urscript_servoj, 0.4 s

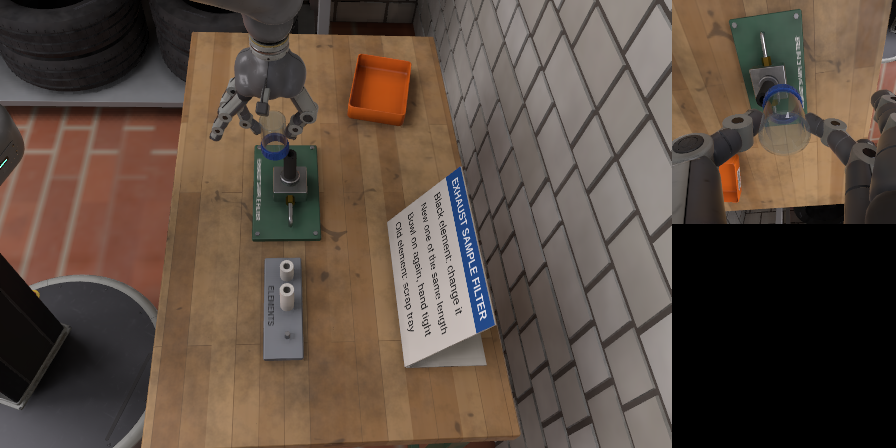R joints -8 40 41 97 -49 64 -145, 505 358 1058, 1 0 -100, -98 -17 -1, 38, tips 0 -32 175, 30 97 176, 0 29 178, -30 97 176. Torso joints 870. Camera 765 -289 1824, -10 53 -84, 95 29 7
servoj([-0.1483, 0.6954, 0.7204, 1.7012, -0.8496, 1.1096, -2.5377])
rq_move(191)
set_thumb([0.000, -0.032, 0.175])
set_index([0.030, 0.097, 0.176])
set_middle([0.000, 0.029, 0.178])
set_ring([-0.030, 0.097, 0.176])
set_torso([0.870])

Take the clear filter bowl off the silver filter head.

servoj([-0.1587, 0.6606, 0.6967, 1.9858, -0.8573, 0.8401, -2.2899])
rq_move(216)
set_thumb([0.000, -0.006, 0.166])
set_middle([0.000, -0.013, 0.158])
